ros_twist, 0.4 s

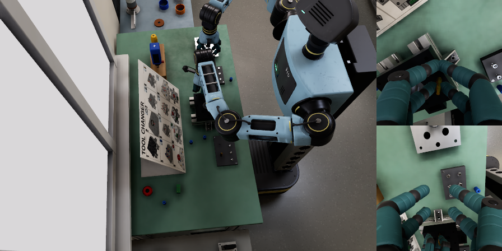R 348 -283 1000, 0 0 -100, -99 16 0, 26, tips 19 -21 131, 19 21 131, -19 21 131, -19 -21 131. L 391 -120 936, 1 5 -100, -49 -87 -5, 0, tips 19 4 129, 19 -5 130, -19 -10 131, -19 9 131. Base. Camera 482 577 2106, -1 -41 -91, -100 8 -2

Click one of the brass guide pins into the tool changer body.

right_twist: {linear: {x: 0.000, y: 0.000, z: 0.000}, angular: {x: 0.00, y: 0.00, z: 0.00}}
right_gripper: {position: 0.026}
right_thumb: {thumb_x: 0.000, thumb_y: 0.000, thumb_z: 0.000}
right_index: {index_x: 0.000, index_y: 0.000, index_z: 0.000}
right_middle: {middle_x: 0.000, middle_y: 0.000, middle_z: 0.000}
right_ring: {ring_x: 0.000, ring_y: 0.000, ring_z: 0.000}
left_twist: {linear: {x: -0.002, y: 0.000, z: -0.007}, angular: {x: 0.00, y: 0.00, z: 0.00}}
left_gripper: {position: 0.000}
left_thumb: {thumb_x: 0.000, thumb_y: 0.000, thumb_z: 0.000}
left_index: {index_x: 0.000, index_y: 0.000, index_z: 0.000}
left_middle: {middle_x: 0.000, middle_y: 0.000, middle_z: 0.000}
left_ring: {ring_x: 0.000, ring_y: 0.000, ring_z: 0.000}
cmd_vel: {linear: {x: 0.000, y: 0.000}, angular: {z: 0.000}}
